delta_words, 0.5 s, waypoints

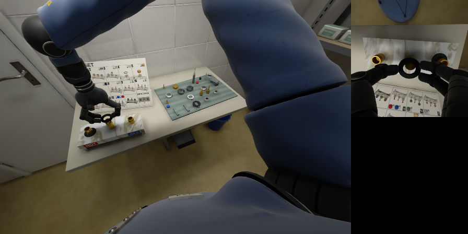R -339 457 377, 0 100 0, -95 0 -32, 44, tips 0 -35 160, 15 31 160, -15 32 160. Base. Camera 592, 0 77 64, 100 0 0

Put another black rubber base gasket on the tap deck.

R left 5 near 2 tipaway 0 close 15t500504498i500497499m500496499 B500500500
